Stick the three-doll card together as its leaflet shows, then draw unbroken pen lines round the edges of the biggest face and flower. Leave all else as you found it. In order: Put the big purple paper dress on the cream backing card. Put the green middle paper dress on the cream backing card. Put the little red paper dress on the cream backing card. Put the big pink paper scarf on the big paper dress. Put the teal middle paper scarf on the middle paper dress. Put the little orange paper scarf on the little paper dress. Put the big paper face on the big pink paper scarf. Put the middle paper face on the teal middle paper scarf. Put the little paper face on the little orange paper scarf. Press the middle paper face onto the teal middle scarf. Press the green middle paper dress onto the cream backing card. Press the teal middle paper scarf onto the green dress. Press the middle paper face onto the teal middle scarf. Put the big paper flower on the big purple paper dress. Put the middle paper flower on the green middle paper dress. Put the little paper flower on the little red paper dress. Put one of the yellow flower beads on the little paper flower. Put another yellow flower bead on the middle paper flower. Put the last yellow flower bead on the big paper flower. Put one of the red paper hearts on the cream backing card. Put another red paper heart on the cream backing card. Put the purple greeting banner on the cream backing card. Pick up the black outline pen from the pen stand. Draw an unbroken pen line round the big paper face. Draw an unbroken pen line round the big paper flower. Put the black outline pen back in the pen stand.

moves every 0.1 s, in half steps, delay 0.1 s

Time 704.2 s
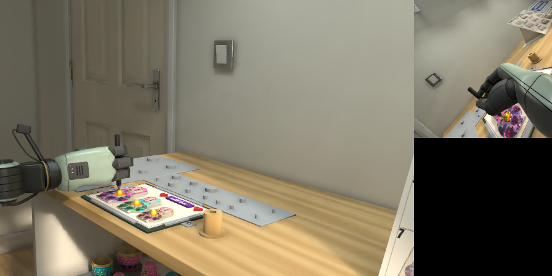C510 R448556509528509596596487473005t519543648i527568649m505567650r484564645e323558492

hold
hold
R501500503
hold
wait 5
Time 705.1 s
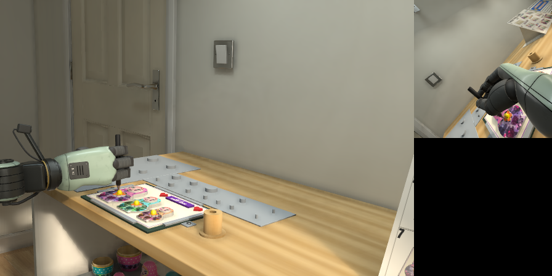C510 R448556509528509596596488473005t519543648i527568649m505567650r484564645e323558492

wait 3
R497500501
R496500500
hold
R498500499
hold
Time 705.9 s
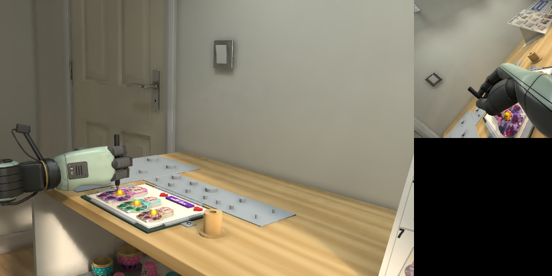C510 R447556509528509596596488473005t519543648i527568649m505567650r484564645e323558492

R499500497
hold
R499500497t502527489i500484493m500491495r500498499
hold
hold
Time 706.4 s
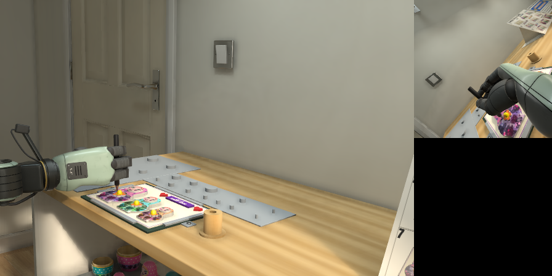C510 R447556509528509596596488473005t520543648i528568649m505566649r484563645e323558492

R500500500
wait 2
R498500499
hold
R499500497
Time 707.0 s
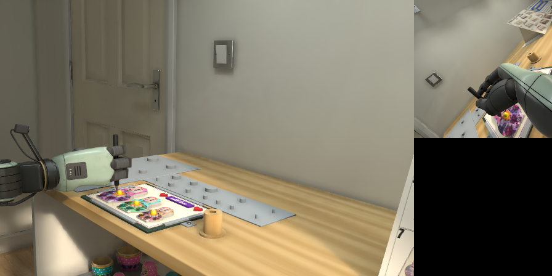C510 R447556509528509596596488473005t520543648i529568649m504566649r484564645e323558492

hold
R501500498
R501500498
R501500498
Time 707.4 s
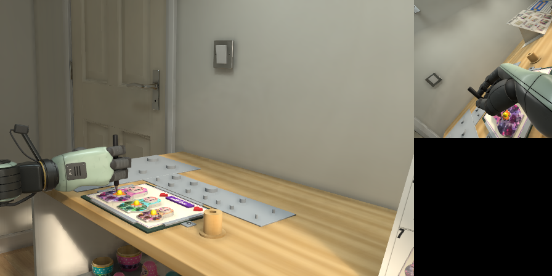C510 R447556508528509596596488473005t520543648i529568649m504566649r484563645e323558492

R501500498
R502500496
R500500496
hold
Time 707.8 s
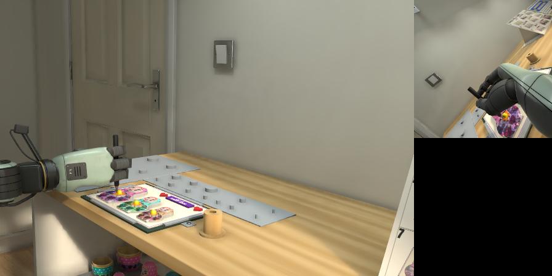C510 R447556508528509596596488473005t520543648i529568649m504566649r484563645e323558492

hold
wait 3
R499500497
hold
hold
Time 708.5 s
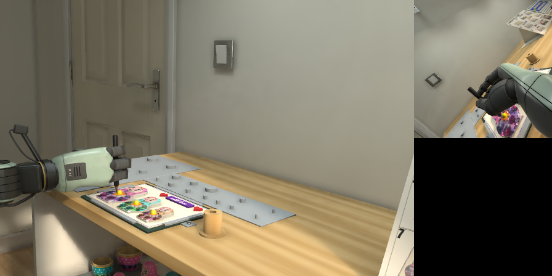C510 R447556507528509596596488473005t520543648i529568649m504566649r484563645e323558492

R498500499
hold
R498500499
R497500496
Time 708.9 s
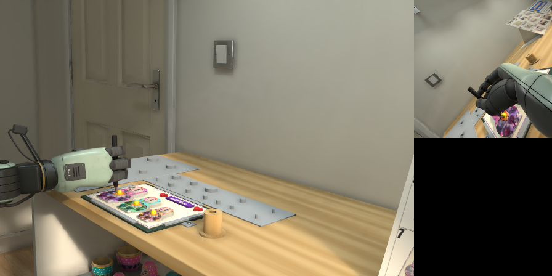C510 R447556507528509596596488473005t520543648i529568649m504566649r484564645e323558492

hold
hold
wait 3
R497500501
hold
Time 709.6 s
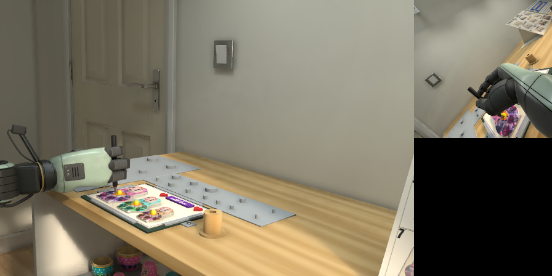C510 R446556507528509596596488473005t520543648i529568649m504566649r484563645e323558492

R498500499
R498500499
R498500499
R498500499
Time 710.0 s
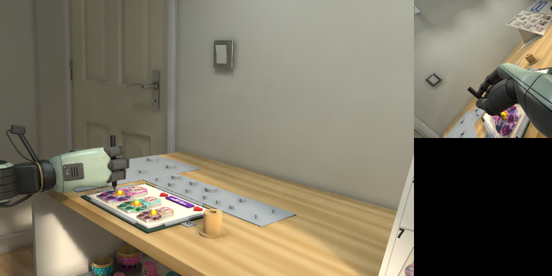C510 R446556507528509596596488473005t520543648i529568649m504567649r484564645e322558492

R498500499
R499500497
R500500496
hold
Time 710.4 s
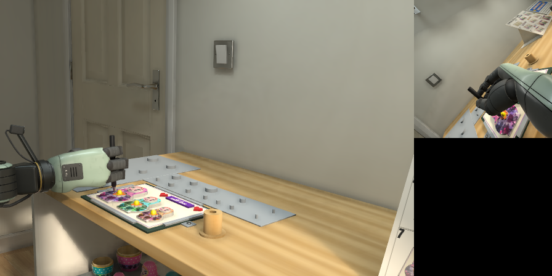C510 R446556506528509596596488473005t520543648i529568649m504566649r484564645e322558492

R501500498
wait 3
R501500498
hold
R501500498
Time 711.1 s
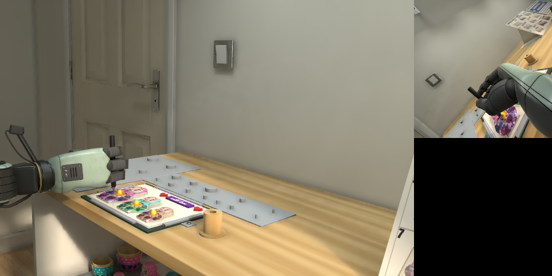C510 R446556506528509596596488473005t520543648i529568649m504566649r484564645e323558492

R501500498
R501500498
R501500498
R502500496
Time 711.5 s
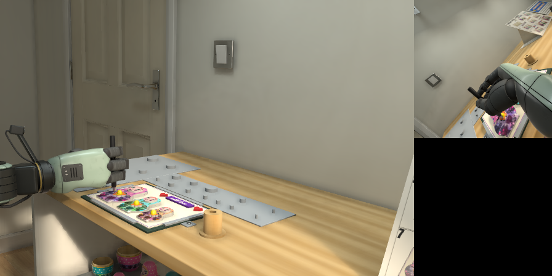C510 R446556505528509596596488473005t520543648i529568649m504566649r484564645e323558492

hold
hold
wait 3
R503500499t502528489i498483493m502491496
hold
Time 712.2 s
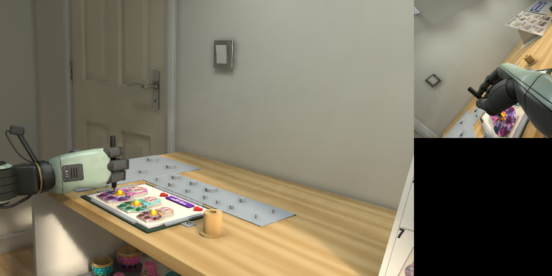C510 R446556505528509596596488473005t520543648i528568649m505567649r484563645e324558492

R503500499
R502500501
R502500501
R504500502
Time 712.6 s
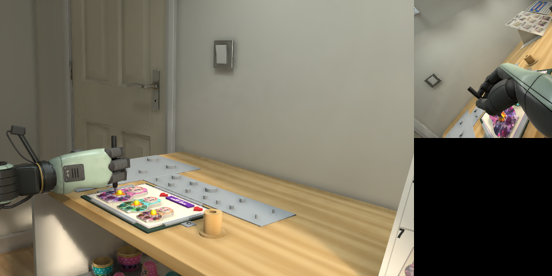C510 R447557505528509596596488473005t520543648i528568649m506567650r484563645e324558492

hold
R503500499
R503500499
hold
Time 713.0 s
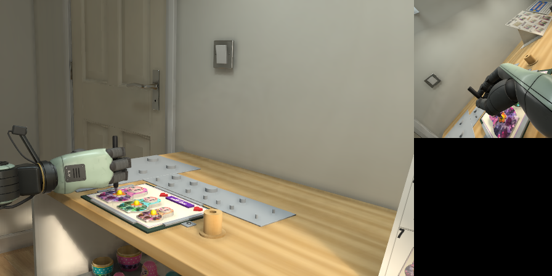C510 R448557505528509596596488473005t520543648i528568649m506567649r484563645e325558492

hold
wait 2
R498500499
hold
R498500499
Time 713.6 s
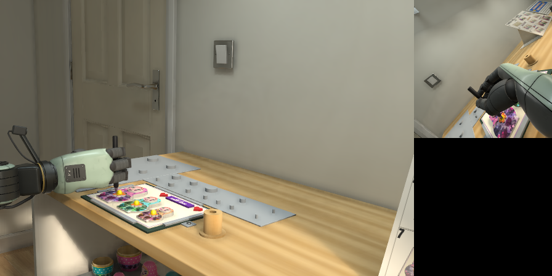C510 R447557505528509596596488473005t520543648i528568649m506567650r484563645e324558492

R498500499
R498500499
R496500500
hold
hold
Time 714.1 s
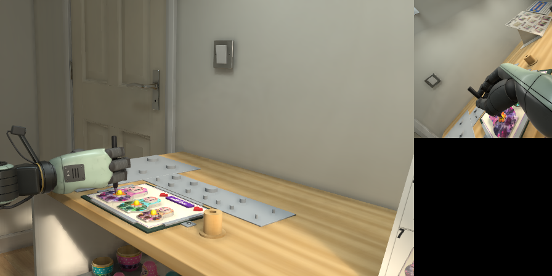C510 R447557505528509596596488473005t520543648i528568649m506567650r484563645e324558492

R498500499
hold
hold
hold
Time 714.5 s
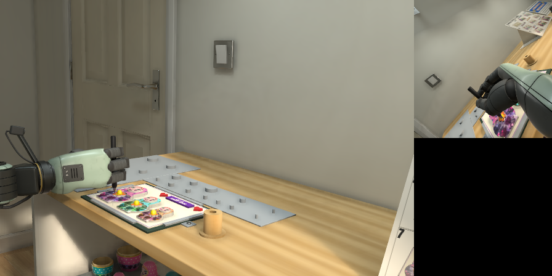C510 R447557504528509596596488473005t520543648i528568649m506567650r484563645e324558492

R499500502
R497500501
R497500501
hold
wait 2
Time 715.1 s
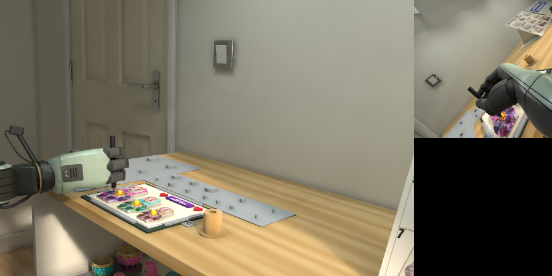C510 R446557505528509596596488473005t520543648i528568649m506567650r484563645e323558492

R499498502
R499494502
R500488500
R500482500
R500480500
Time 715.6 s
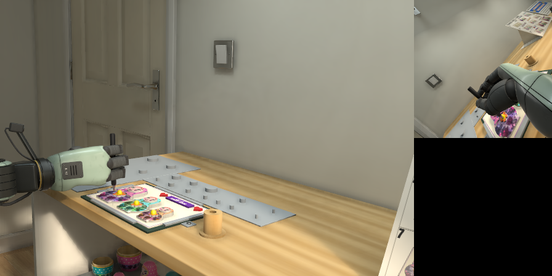C510 R446554505528509596596488473005t520543648i528568649m506567650r484563645e323558492

R502482501
R502488501
hold
hold
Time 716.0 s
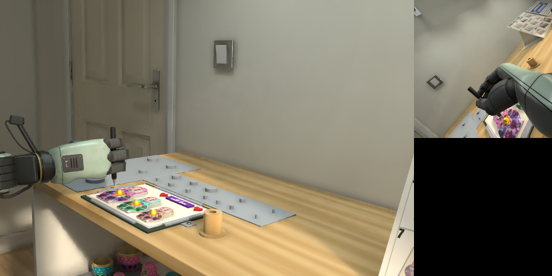C510 R446552505528509596596488473005t520543648i528568649m506567650r484563645e323558492

R502500501
R504500500
R512500499
R518500500
R521502501
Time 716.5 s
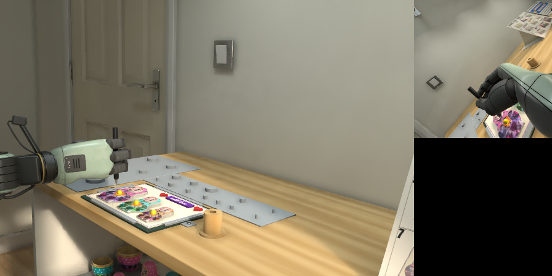C510 R449552505528509596596488473005t520543648i528568649m506567650r484563645e326558491

R523506502
R515512501
R507514499
R503512499
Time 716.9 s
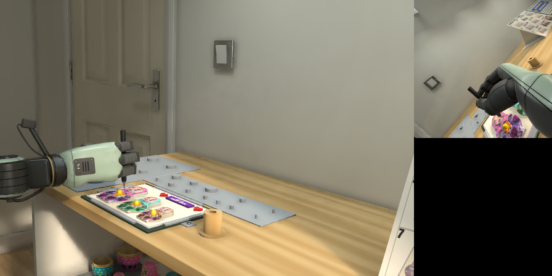C510 R452554505528509596596488473005t520543648i528568649m506567650r484563645e328558490

R500508500
hold
hold
hold
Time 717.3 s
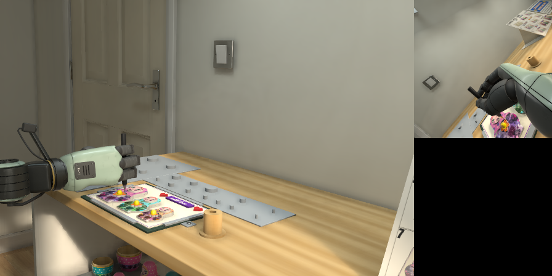C510 R452555505528509596596488473005t520543648i528568649m506567650r484563645e328558490

R500502500
R500506500
R500506500
R500504500
Rt503528488m500492496
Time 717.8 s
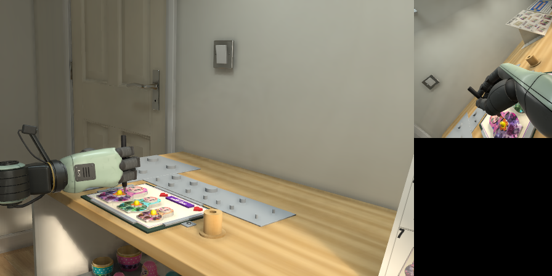C510 R452556505528509596596488473005t520543648i528568649m506567650r484563645e328558490

R497500501
hold
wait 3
R500502500
hold
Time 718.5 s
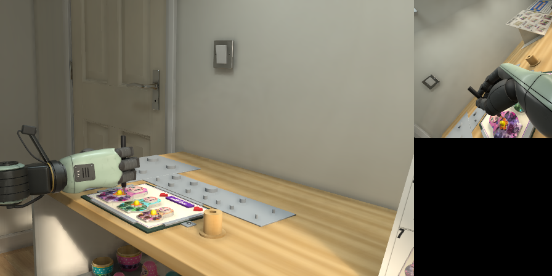C510 R452556505528509596596488473005t520543648i528568649m506567650r484563645e328558490

R502500501
hold
R503500504
R501500503
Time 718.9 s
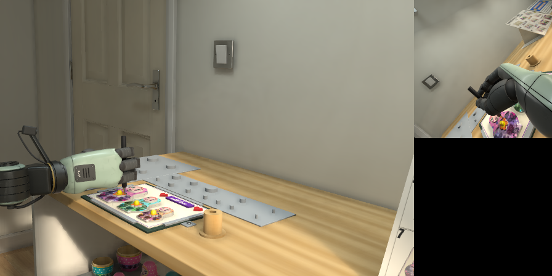C510 R452557505528509596596488473005t520543648i528568649m506567650r484563645e328558490

hold
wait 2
R499500502
R498500504
hold
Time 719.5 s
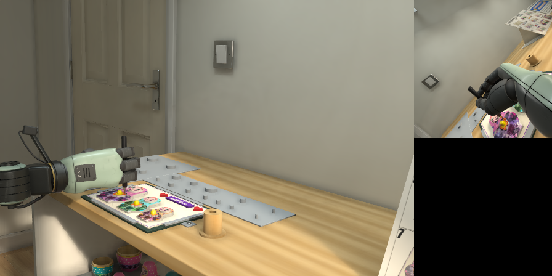C510 R452557506528509596596488473005t520543648i528568649m506567650r484563645e328558490

R497500501
R497500501
R499500502
hold
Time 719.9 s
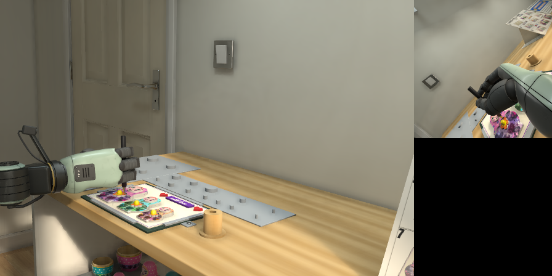C510 R452557506528509596596488473005t520543648i528568649m506567650r484563645e328558490

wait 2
R497500501
hold
R497498501
hold
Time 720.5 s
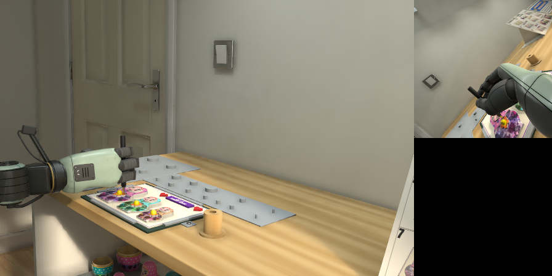C510 R452557506528509596596488473005t520543648i528568649m506567650r484563645e327558491

hold
R498498499
R498494499
R500488500
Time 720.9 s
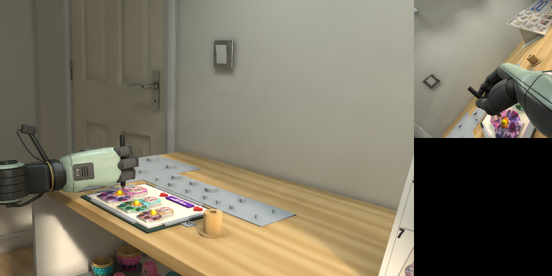C510 R451556506528509596596488473005t520543648i528568649m506567650r484563645e327558491

R502482501
R502480501
R502482501t501528489m500491496r501498499
R500488500
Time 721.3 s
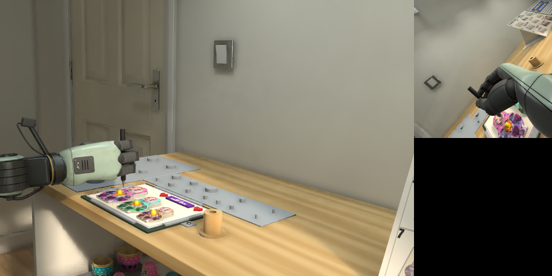C510 R452552506528509596596488473005t520543648i528568649m506567650r484563645e327558491

R500496500
hold
hold
R502496496
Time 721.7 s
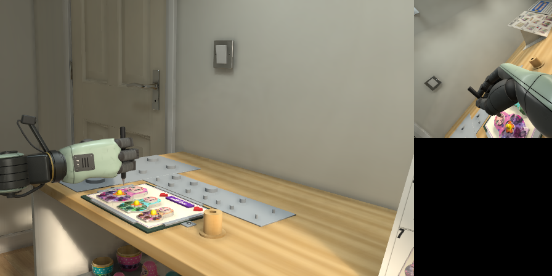C510 R452551506528509596596488473005t520543648i528568649m506567650r485563644e327558491

R505492494
R509488491500502500500
R513486486
R518480482502504501500
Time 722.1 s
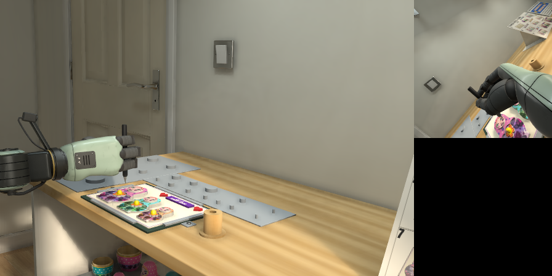C510 R454549504529509595595488472005t520543648i528568649m506567650r485563644e329558490

R522478477502504501500
R530478470500506500500
R538480463500508500500
R544486459502508501500
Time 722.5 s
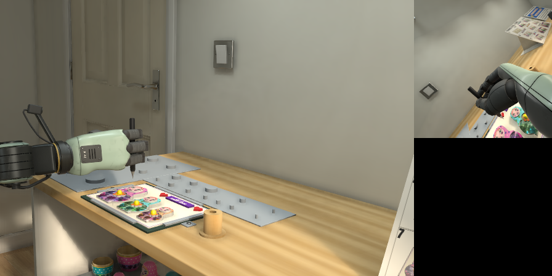C510 R460544498533508594594489468005t520543648i528568649m506567650r485563644e335557487

R546492456503508499500
R547496454501510498500
R549498455500510500500
R550498455501510503500
